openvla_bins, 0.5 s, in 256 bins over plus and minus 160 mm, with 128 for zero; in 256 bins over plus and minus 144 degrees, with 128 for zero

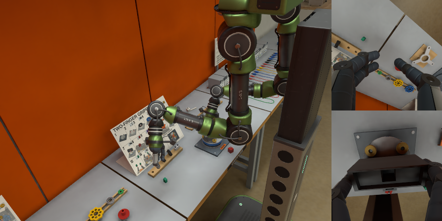R 273 113 1525, 12 82 56, 62 -50 60, 116, tips 0 -65 146, 12 68 147, -12 68 147. L -29 222 1116, 10 82 56, -17 57 -80, 27, tips 0 23 146, 12 -21 147, -12 -22 146. Base. Camera 1883, -10 -82 -56

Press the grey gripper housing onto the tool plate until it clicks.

130 136 134 128 128 128 205 128 128 128 128 128 128 128 128 128 128 128 128 128 128 128 55 128 128 128 128 128 128 128 128 128 128 128 128
